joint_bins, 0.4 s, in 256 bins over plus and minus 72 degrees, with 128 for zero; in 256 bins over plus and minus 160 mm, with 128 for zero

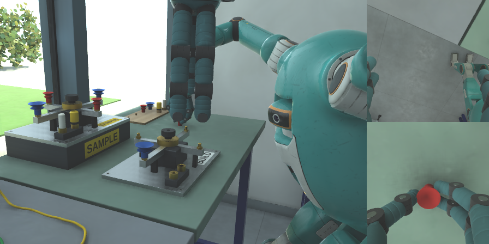R joints 134 95 -118 119 100 -68 -112, 437 -334 847, 0 1 -100, -92 38 0, 17, tips 0 -18 146, 12 16 147, -12 15 148. L joints 45 129 -9 95 128 -97 101, 392 465 1088, 0 0 -100, 0 -100 0, 126, tips 0 75 145, 12 -74 147, -12 -74 147. Torso joints 385. Base. Camera 390 826 1150, 3 -96 -26, -100 -4 3

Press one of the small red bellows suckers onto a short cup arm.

129 128 128 128 128 127 128 1 128 151 114 128 110 118 128 111 118 128 128 128 128 128 128 128 255 128 128 128 128 128 128 128 128 128 128 128 128 128
